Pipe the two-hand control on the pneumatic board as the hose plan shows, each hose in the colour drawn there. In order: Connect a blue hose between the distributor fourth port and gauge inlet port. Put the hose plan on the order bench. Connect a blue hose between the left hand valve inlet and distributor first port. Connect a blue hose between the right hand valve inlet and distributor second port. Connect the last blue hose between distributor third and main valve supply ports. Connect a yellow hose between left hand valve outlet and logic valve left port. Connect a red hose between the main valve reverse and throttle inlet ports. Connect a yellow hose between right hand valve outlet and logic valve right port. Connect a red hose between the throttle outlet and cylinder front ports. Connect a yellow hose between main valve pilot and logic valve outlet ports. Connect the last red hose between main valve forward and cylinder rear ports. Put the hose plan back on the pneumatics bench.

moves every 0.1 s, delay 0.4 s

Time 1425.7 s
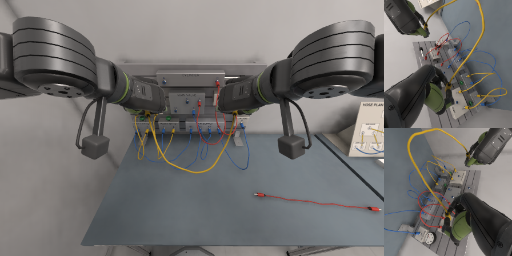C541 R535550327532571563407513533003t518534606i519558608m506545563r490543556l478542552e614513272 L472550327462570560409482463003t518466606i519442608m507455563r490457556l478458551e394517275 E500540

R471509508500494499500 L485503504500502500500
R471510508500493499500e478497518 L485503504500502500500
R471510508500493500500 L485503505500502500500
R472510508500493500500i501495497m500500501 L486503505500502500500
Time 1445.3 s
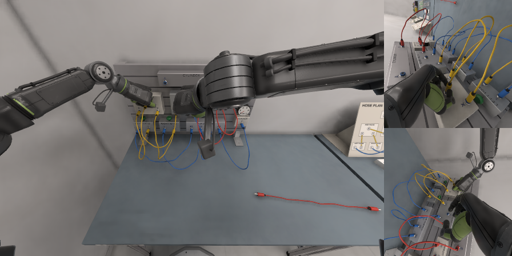C540 R506556333529571564406508534013t517527607i517567608m506544574r490540566l479539559e590508290 L452576381492577563402482509003t520467606i518443607m507455563r490457556l478458551e396542291 E500540

hold
hold
hold
hold
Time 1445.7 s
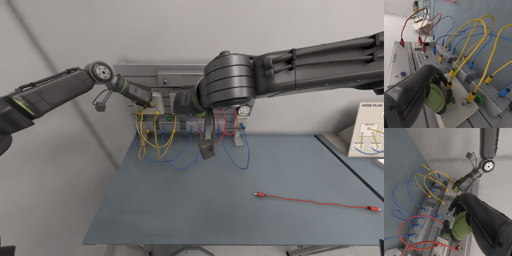C540 R506556333529571564406508534013t517527607i517567608m506544574r490540566l479539559e590508290 L451576380492577563402482509003t520467606i518443608m507455563r490457556l478458551e396542290 E500540

L502500501501499500500
L502500500
L502500499
L502500498
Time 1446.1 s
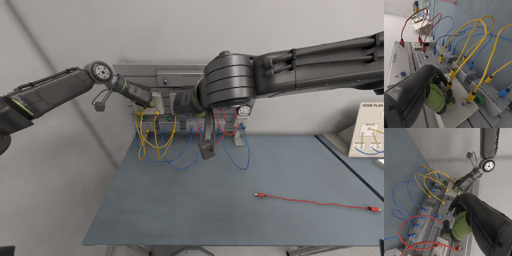C541 R506556333529571564406508534013t517527607i517567608m506544574r490540566l479539559e590508289 L451576380492577563402482509003t520467606i518443608m507455563r490457556l478458551e396542290 E500540

L502500497
L501500496
hold
L502500495
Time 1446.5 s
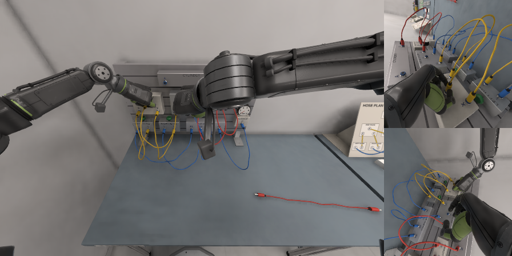C541 R506556333529571564406508534013t517527607i517567608m506544574r490540566l479539559e590508289 L452576380491577563402482508003t520467606i518443608m507455563r490457556l478458551e396542289 E500540

L502500494
L502499494
hold
L502499495
